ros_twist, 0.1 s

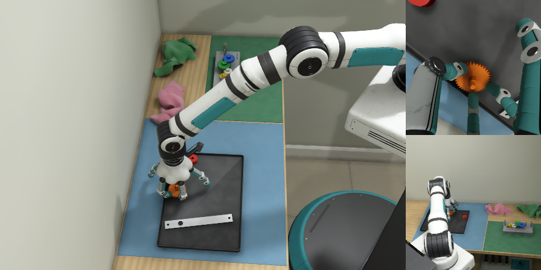R 521 514 33, 0 0 -100, -43 91 0, 41, tips 0 -28 146, 89 -29 145, 17 23 147, -17 23 146, -89 -29 145. Camera -72 1106 1307, 40 -49 -78, -80 -60 -3

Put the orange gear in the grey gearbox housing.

twist: {linear: {x: 0.002, y: 0.000, z: 0.020}, angular: {x: 0.00, y: 0.00, z: 0.00}}
gripper: {position: 0.026}
thumb: {thumb_x: 0.000, thumb_y: 0.000, thumb_z: 0.000}
index: {index_x: 0.000, index_y: 0.000, index_z: 0.000}
middle: {middle_x: 0.000, middle_y: 0.000, middle_z: 0.000}
ring: {ring_x: 0.000, ring_y: 0.000, ring_z: 0.000}
little: {little_x: 0.000, little_y: 0.000, little_z: 0.000}
